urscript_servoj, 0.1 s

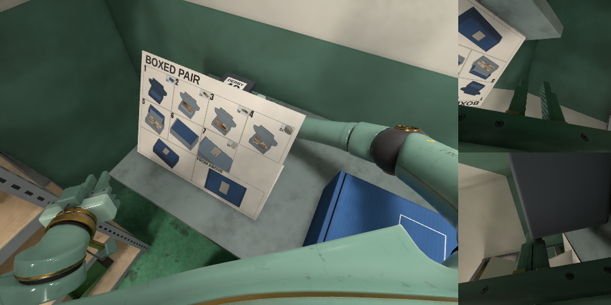R joints 53 30 -82 58 24 39 106, 623 -113 77, 67 74 -1, -1 0 -100, 0. L joints 2 55 -48 144 -5 -87 104, 377 234 132, 90 3 -44, -6 100 -5, 20. Torso joints 391. Base. Head -12 57. Camera 117 -14 564, 53 -11 -84, -20 -98 0
servoj([0.9182, 0.5258, -1.4272, 1.0066, 0.4213, 0.6805, 1.8534]) # right
rq_move(255) # right
servoj([0.0392, 0.9654, -0.8389, 2.5105, -0.0795, -1.5141, 1.8218]) # left
rq_move(208) # left
set_torso([0.391])
set_base([0.000, 0.000, 0.0000])
set_head([-0.2023, 0.9997])

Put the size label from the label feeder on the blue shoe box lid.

servoj([0.9226, 0.5299, -1.4313, 1.0145, 0.4291, 0.6744, 1.8725]) # right
set_base([0.000, 0.000, 0.0005])
set_head([-0.2046, 0.9982])
